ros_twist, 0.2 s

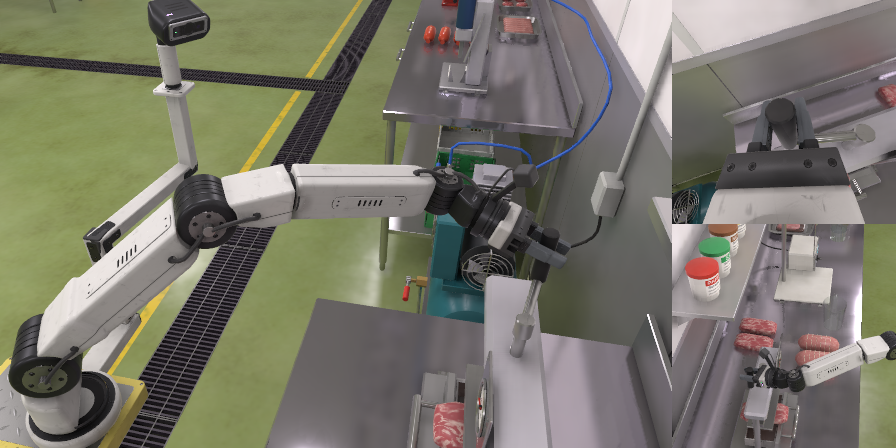R 800 242 1273, 93 -26 -26, -27 -96 0, 24. Camera 620 -407 1772, -17 78 -60, 98 22 0

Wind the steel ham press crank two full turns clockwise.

twist: {linear: {x: 0.102, y: -0.046, z: 0.000}, angular: {x: 0.00, y: 0.00, z: 0.00}}
gripper: {position: 0.000}
